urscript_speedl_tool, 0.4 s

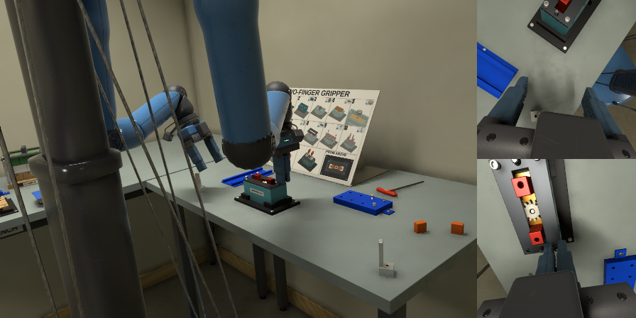R 84 358 1050, 0 100 0, 80 0 60, 7. L -121 329 1174, 38 90 -22, -49 0 -87, 80. Base. Camera 1238, -3 27 96, 99 10 0

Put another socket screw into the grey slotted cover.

speedl(in_tool([0.000, 0.000, 0.000, 0.00, 0.00, 0.00]), a=5) # right
rq_move(194) # right
speedl(in_tool([0.000, 0.000, 0.000, 0.00, 0.00, 0.00]), a=5) # left
rq_move(37) # left
set_base([0.000, 0.000, 0.000])
